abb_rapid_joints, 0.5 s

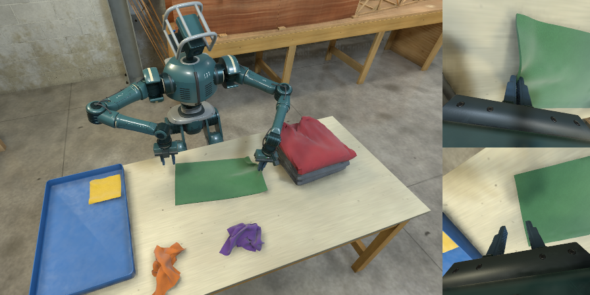R joints 98 59 -109 124 -94 77 -103, 366 -231 937, 0 0 -100, 22 98 0, 40. L joints 79 45 -98 83 -85 69 23, 504 226 860, -4 -19 -98, -22 -96 20, 4. Torso joints 419. Base. Camera 1317 -288 1938, -67 24 -70, 34 94 0
T_ROB_R: MoveAbsJ [97.9,59.5,-109.3,124.2,-93.6,77.4,-103.0], vmax, fine, tool0;
T_ROB_R: g_MoveTo 40.0;
T_ROB_L: MoveAbsJ [79.5,45.2,-97.9,83.4,-84.9,69.1,23.2], vmax, fine, tool0;
T_ROB_L: g_MoveTo 3.7;
Set_torso [419.1];
Set_base [0.0,0.0,0.0];

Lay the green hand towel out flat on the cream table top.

T_ROB_L: MoveAbsJ [77.1,45.1,-97.9,80.0,-84.6,67.4,19.6], vmax, fine, tool0;
T_ROB_L: g_MoveTo 5.9;
Set_base [0.0,-0.2,0.0];
